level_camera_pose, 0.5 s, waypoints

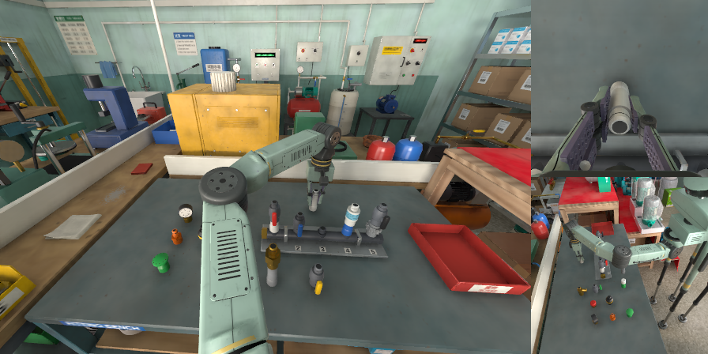R 183 454 562, 0 100 0, 100 0 -6, 23. Base. Camera 515, 0 54 84, 100 0 0
R546614390500600500600500494023 B500500500

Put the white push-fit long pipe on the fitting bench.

R546615390500600500600500494013
